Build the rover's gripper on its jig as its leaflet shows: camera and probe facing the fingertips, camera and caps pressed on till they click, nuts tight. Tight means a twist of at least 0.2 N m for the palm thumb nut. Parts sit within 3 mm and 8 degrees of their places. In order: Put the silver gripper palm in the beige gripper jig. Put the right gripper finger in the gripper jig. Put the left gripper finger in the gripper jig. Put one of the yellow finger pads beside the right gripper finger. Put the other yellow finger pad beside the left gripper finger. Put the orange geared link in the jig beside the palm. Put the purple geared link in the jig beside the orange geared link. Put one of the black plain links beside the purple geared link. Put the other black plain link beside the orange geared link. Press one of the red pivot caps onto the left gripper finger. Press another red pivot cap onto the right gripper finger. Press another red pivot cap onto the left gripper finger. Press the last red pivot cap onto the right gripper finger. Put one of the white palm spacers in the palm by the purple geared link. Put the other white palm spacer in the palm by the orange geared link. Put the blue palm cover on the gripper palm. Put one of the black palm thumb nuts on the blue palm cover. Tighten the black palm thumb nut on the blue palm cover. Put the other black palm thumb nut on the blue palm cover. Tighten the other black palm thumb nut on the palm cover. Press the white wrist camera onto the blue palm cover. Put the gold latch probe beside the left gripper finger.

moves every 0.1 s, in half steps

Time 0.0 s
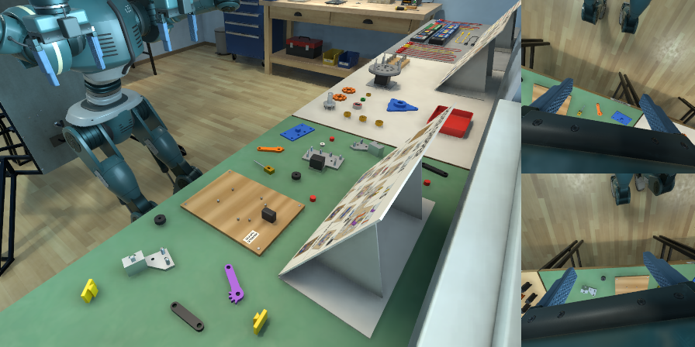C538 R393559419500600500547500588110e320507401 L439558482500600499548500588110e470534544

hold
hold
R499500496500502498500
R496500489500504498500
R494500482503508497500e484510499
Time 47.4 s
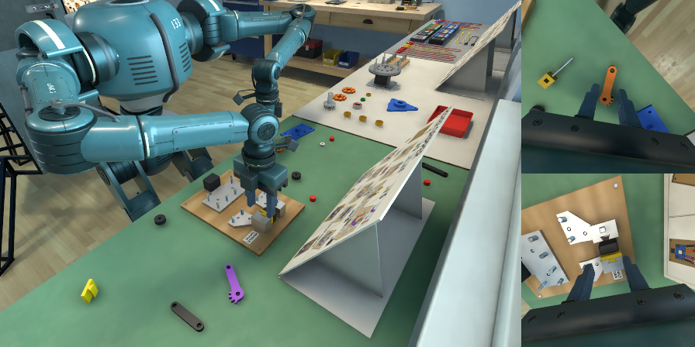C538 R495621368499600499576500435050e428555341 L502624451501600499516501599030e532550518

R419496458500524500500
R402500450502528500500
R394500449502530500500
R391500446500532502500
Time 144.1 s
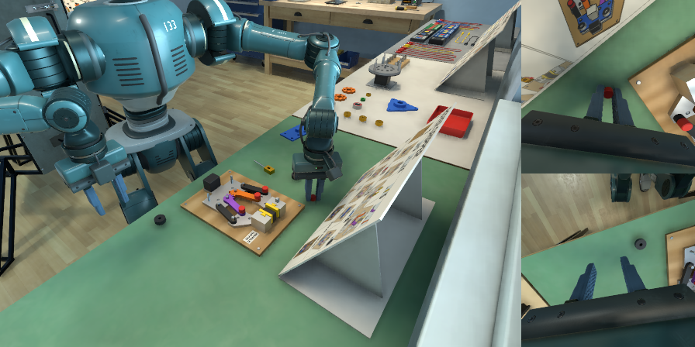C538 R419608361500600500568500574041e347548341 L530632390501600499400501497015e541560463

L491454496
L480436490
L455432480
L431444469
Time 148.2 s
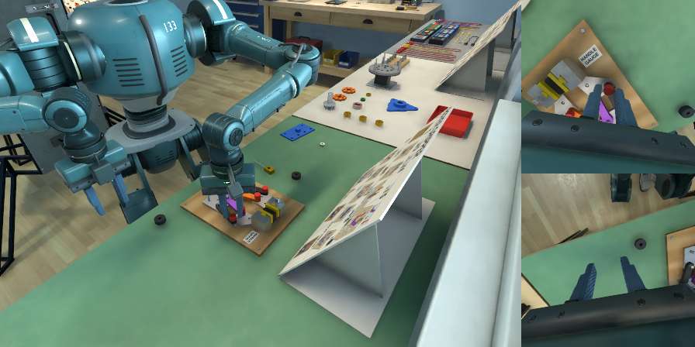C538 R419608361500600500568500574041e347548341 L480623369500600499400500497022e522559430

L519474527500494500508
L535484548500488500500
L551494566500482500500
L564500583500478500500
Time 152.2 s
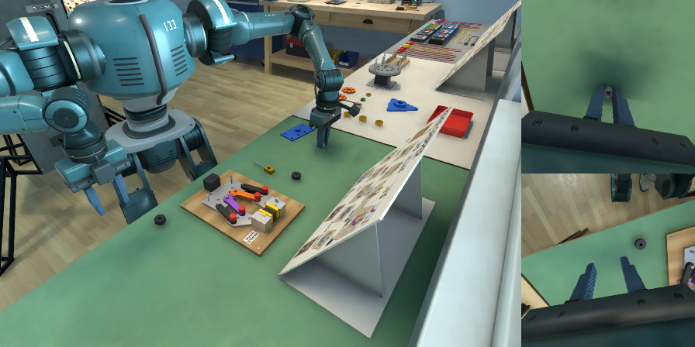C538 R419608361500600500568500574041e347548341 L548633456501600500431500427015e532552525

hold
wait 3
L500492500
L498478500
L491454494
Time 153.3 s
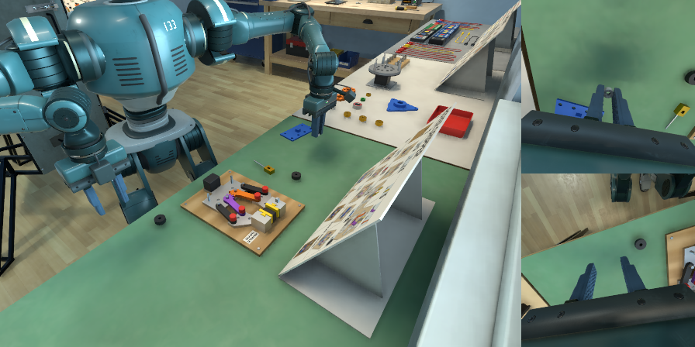C538 R419608361500600500568500574041e347548341 L540619450501600500431501427015e532551524

L412490426e540502427
L408500423e542504411
L408500423
L406500423
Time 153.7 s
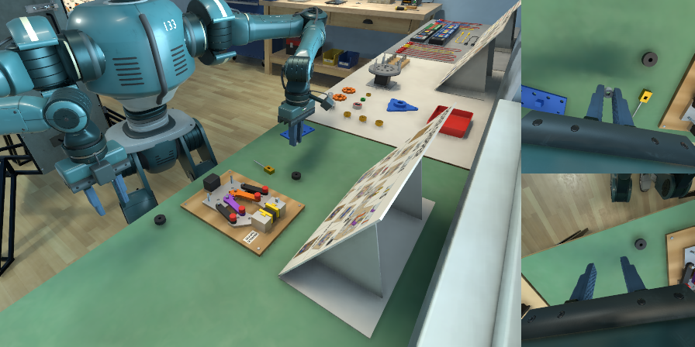C538 R419608361500600500568500574041e347548341 L520618433501600500431501427015e541552505

L406500423500498502500
L406500423
L406500423e502506367
L406500423
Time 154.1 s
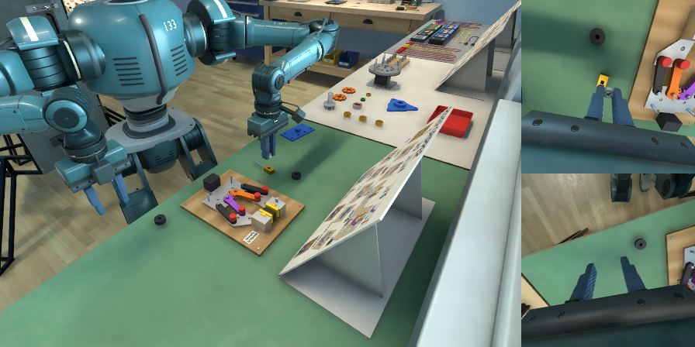C538 R419608361500600500568500574041e347548341 L500618417500600500432500427015e544555478

L409500421
L407500421
L406500423
L410498425498500500500
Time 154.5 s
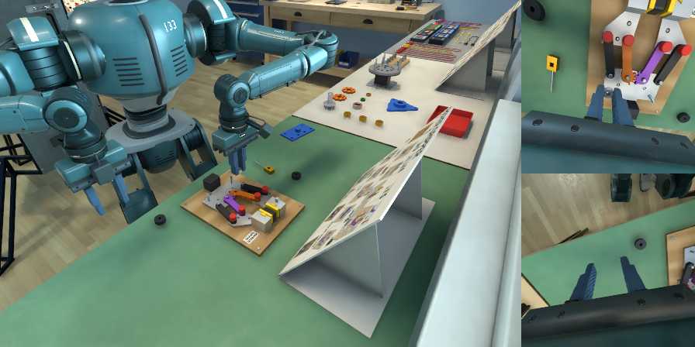C538 R419608361500600500568500574041e347548341 L479618400500600500432500427015e536557450

L417500431
L433504443
L452508459e461504451
L474512478e479502475
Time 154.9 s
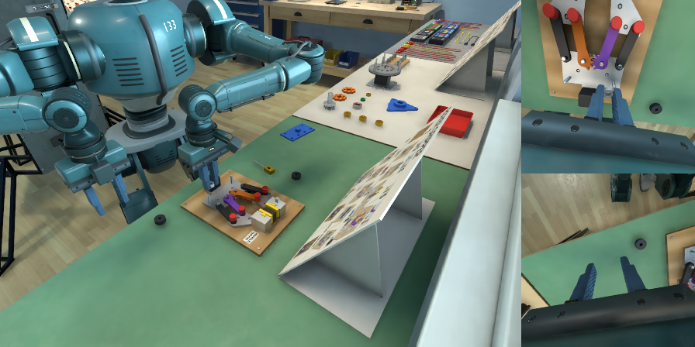C538 R419608361500600500568500574041e347548341 L464618388500600500432500427015e525559433

L490516492
L498512498
hold
hold
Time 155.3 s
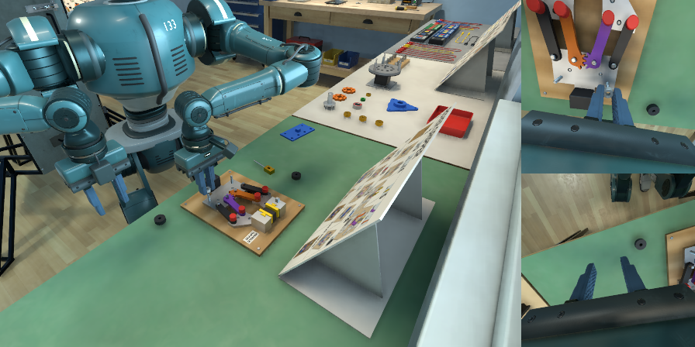C538 R419608361500600500568500574041e347547341 L463621387500600499432499427015e524560432

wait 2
L500502500
L500506500
L500510500
L500510500
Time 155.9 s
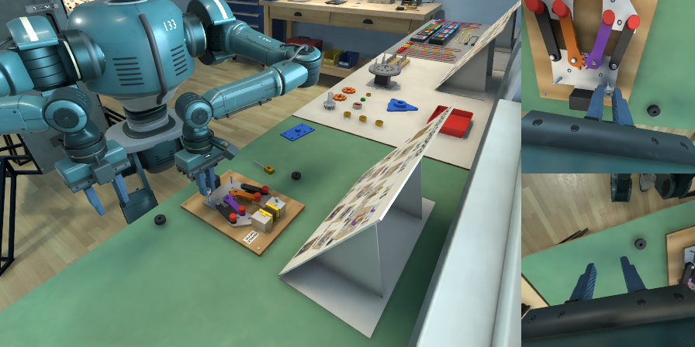C538 R419608361500600500568500574041e347547341 L463622387500600499432499427015e524560432

L500510500
L500510500
L498512502
L500512500
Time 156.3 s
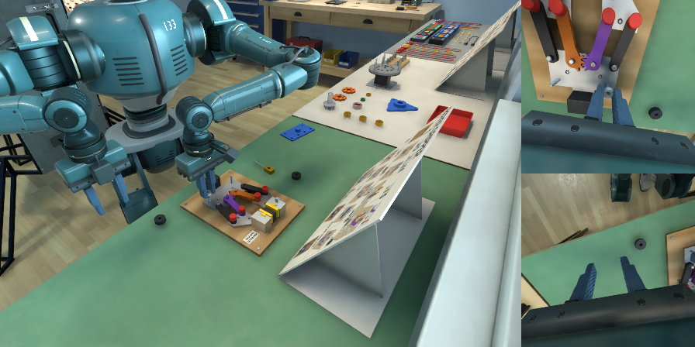C538 R419608361500600500568500574041e347547341 L463624387500600499432499427015e523561432

L500510500
L500510500
L500510500
L500510500
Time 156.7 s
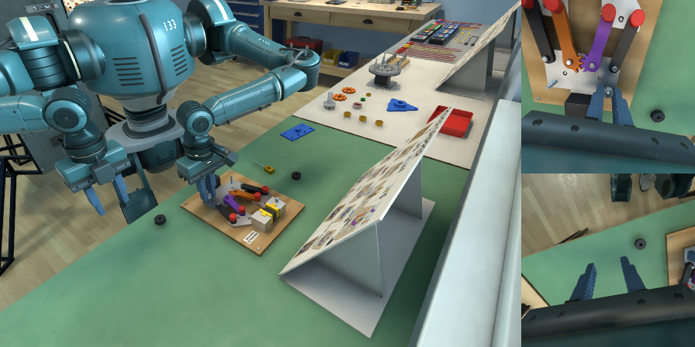C538 R419608361500600500568500574041e347547341 L463626387500600499432499427015e523563432

L500510500
L500510500
L500510500
L500510500
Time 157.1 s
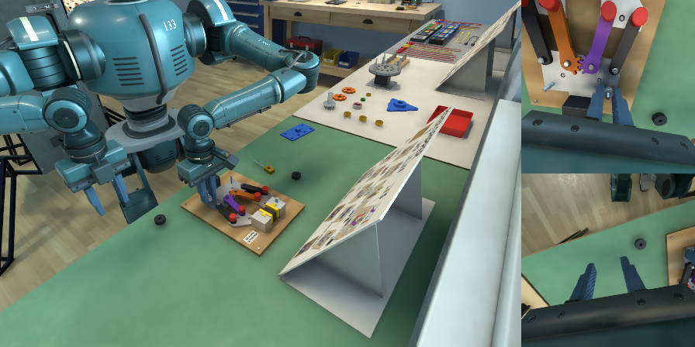C538 R419608361500600500568500574041e347547341 L463628387500600499432499427015e523564432

L500508500
hold
hold
L500500500
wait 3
L500502500500500500514
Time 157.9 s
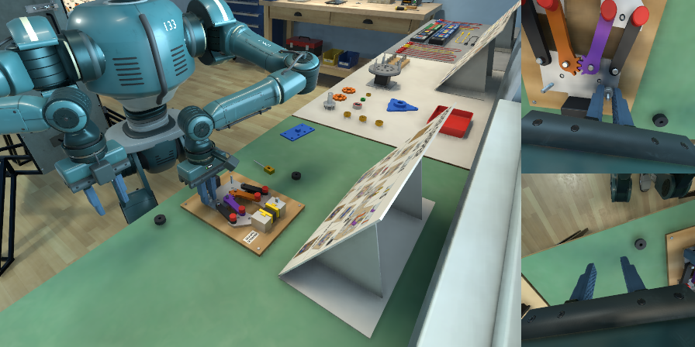C538 R419608361500600500568500574041e347548341 L463629387500600499432499427015e523564432

L500502498500500500507
hold
L500498500
L500490500
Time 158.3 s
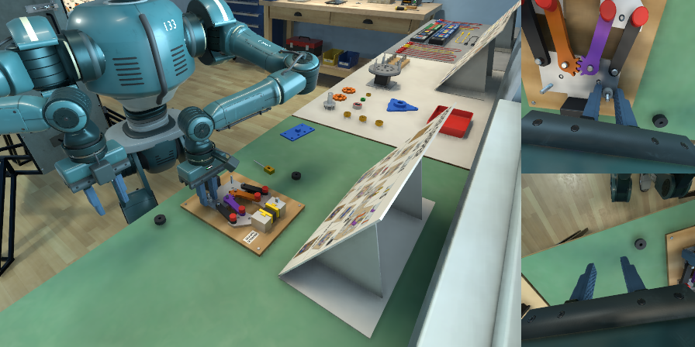C538 R419608361500600500568500574041e347547341 L463629387500600499432499427022e523564432

L503476503500498500500
L512452509500492500500
L524430520502486502508
L547418537503476505500
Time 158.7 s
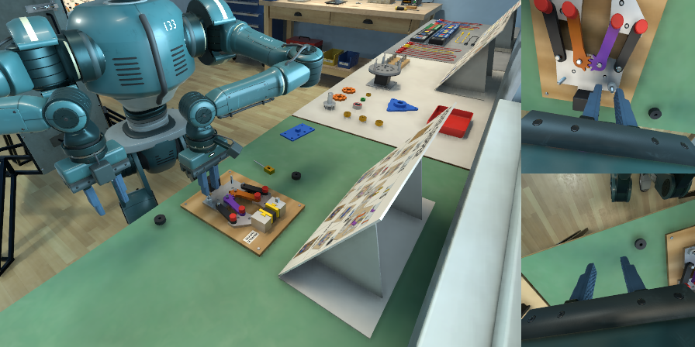C538 R419608361500600500568500574041e347547341 L465619389499600499436499423025e526559435

L572422554505464505500
L591444562505454507500
L603466563504448509500
L610486558504446509500
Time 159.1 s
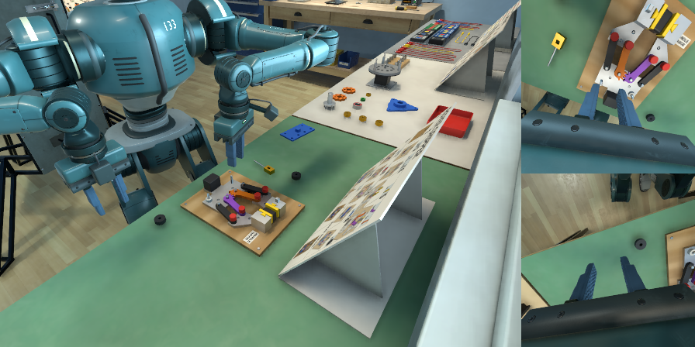C538 R419608361500600500568500574041e347548341 L484607401494600501463498407030e539554456

L613496553504446509500
L617502547504446509500
L618502542502448511500
L620500534500448510500e501488598
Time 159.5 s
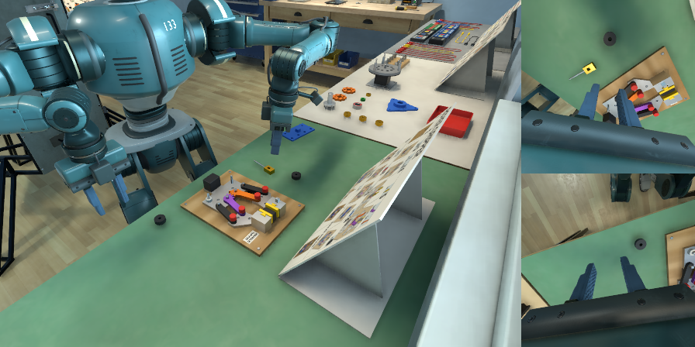C538 R419608361500600500568500574041e347548341 L509606411486599498502499400030e544554482

L620500530500448508500e495492579
L622498524498446508500e493496562
L624500521498446508500
L625500517496448507500
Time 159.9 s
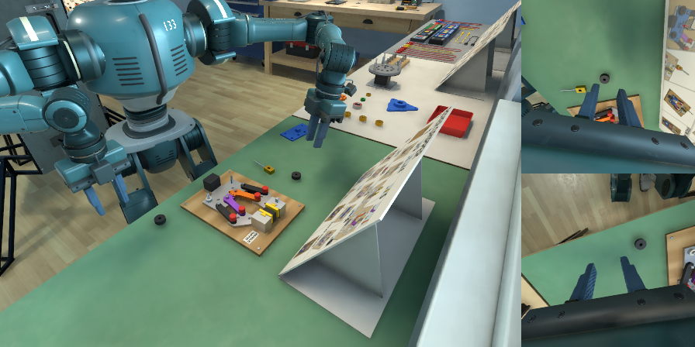C538 R419608361500600500568500574041e347548341 L535606417481598491541500409030e543553497

L626502513494448507500
L627506509494446507500
L627512507492448507500
L618532503493452505500
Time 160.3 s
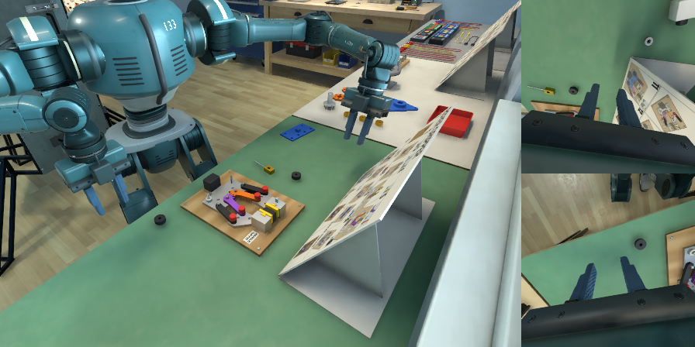C538 R419608361500600500568500574041e347548341 L563607419481596479573500431030e542554499

L606554500495456503500
L580566499496466501500
L551566499496478499500
L523550497498490500500
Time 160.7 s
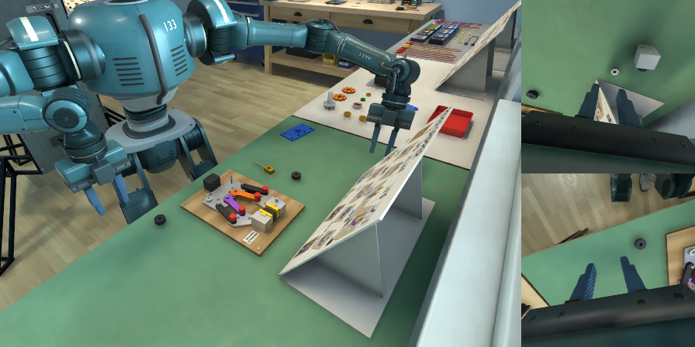C538 R419608361500600500568500574041e347548341 L580620419484595471588500452030e543558494

L507528495
L500512498
hold
hold
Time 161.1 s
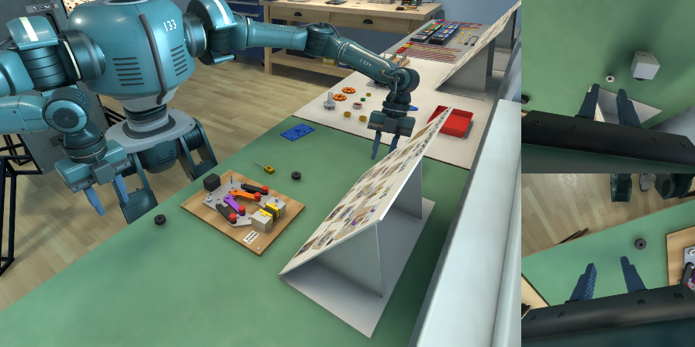C538 R419608361500600500568500574041e347547341 L581624419485595471588500453030e543560493

hold
hold
L500506498
L501516496
L501532496
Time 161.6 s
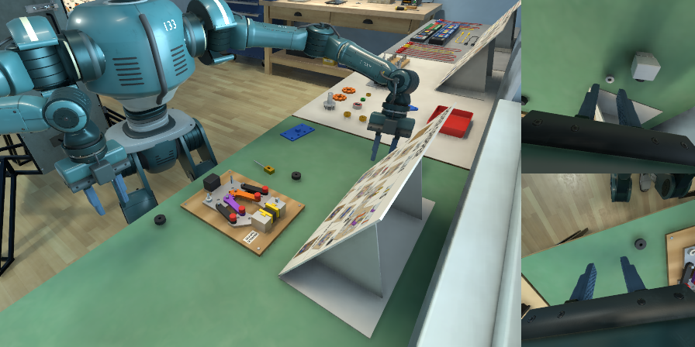C538 R419608361500600500568500574041e347548341 L581625419485595471588500453030e543560492

L500542498500500498500
L500536500
L500522502
L500510500
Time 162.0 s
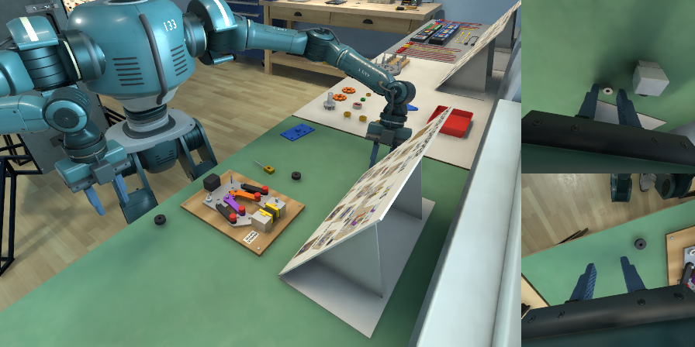C538 R419608361500600500568500574041e347548341 L581632418486595471588499453030e542563491

L500504500
hold
L500500500500500500470
hold
